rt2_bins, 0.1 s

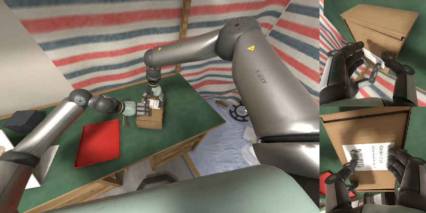R 598 -52 834, 2 5 -100, -29 -96 -5, 69, tips 0 -44 145, 23 43 147, 0 43 147, -23 43 147. L 522 16 848, 26 -66 -70, 38 74 -55, 37, tips 0 27 144, 23 -28 147, 0 -28 147, -23 -28 147. Base. Head -10 50. Camera 130 -12 1352, 63 -11 -77, -17 -99 0

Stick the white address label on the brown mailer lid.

0 128 128 128 128 128 128 114 128 128 128 128 128 128 128 128 128 128 128 128 128 128 128 128 128 128 157 128 128 128 128 128 128 128 128 128 128 128 128 128 128 128 128 128
